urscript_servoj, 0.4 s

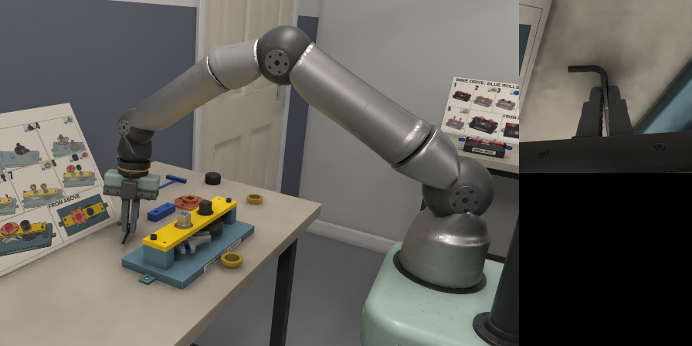R joints -16 53 -14 74 22 54 56, 673 117 893, 1 12 -99, -87 -49 -7, 6. Torso joints 544. Camera 52 833 1360, 38 -86 -33, -90 -43 8
servoj([-0.2833, 0.9269, -0.2408, 1.2888, 0.3829, 0.9470, 0.9701])
rq_move(241)
set_torso([0.544])

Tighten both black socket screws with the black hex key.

servoj([-0.2797, 0.9507, -0.2351, 1.2851, 0.3878, 0.9253, 0.9649])
rq_move(255)
